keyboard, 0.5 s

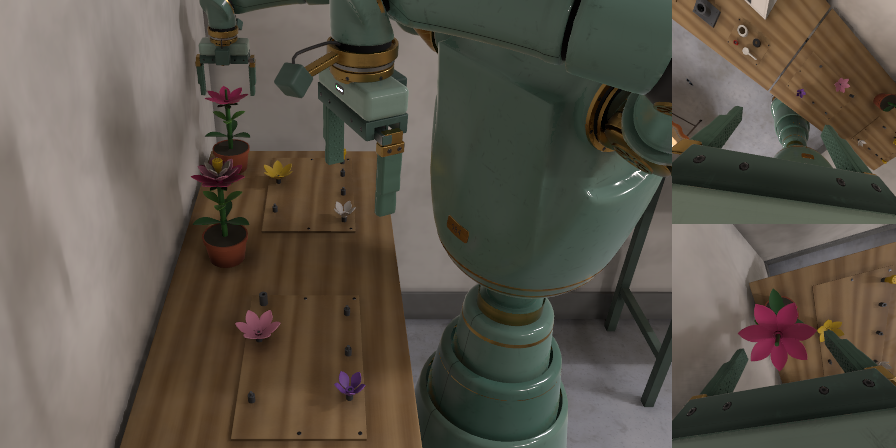R -255 642 1511, -1 100 0, 100 1 0, 107. L 27 370 634, 0 100 0, -43 0 90, 110. Base. Camera 858, 0 56 83, 100 -1 0

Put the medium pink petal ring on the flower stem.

R> d54 r3 s98 q12 x4
